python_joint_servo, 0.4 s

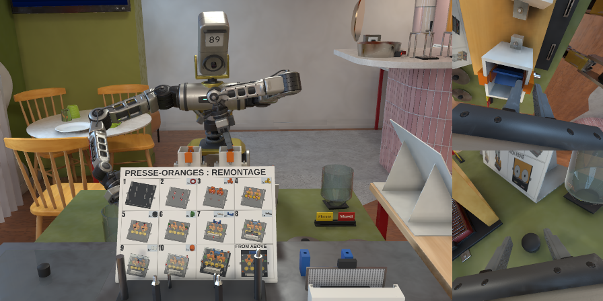R joints 62 65 -93 82 142 -33 -85, 499 -276 55, 39 66 -64, 86 -50 0, 60. L joints 111 21 -99 117 108 -96 3, 322 80 259, 0 26 -97, -100 0 0, 22. Torso joints 351. Base. Camera 1909 116 762, -95 -3 -31, -3 100 -2
right.servo_j([1.079, 1.126, -1.623, 1.435, 2.483, -0.584, -1.480])
right.gripper.move(0.060)
left.servo_j([1.930, 0.371, -1.722, 2.040, 1.878, -1.672, 0.046])
left.gripper.move(0.022)
torso.move(0.351)
base.move(0.000, 0.000, 0.000)

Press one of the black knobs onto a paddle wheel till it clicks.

right.servo_j([1.011, 1.071, -1.591, 1.354, 2.506, -0.587, -1.541])
left.servo_j([1.965, 0.377, -1.682, 2.018, 1.930, -1.717, 0.027])
left.gripper.move(0.026)
